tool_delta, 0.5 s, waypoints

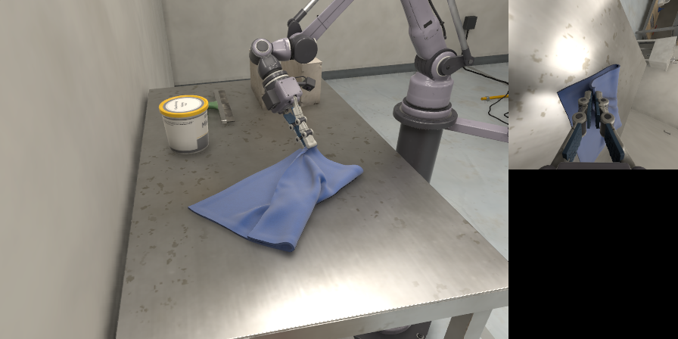R 105 416 772, 42 70 -58, 40 -71 -57, 3. Camera 460, -2 53 85, 100 3 0

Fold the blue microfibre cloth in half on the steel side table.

R482510479502501497498
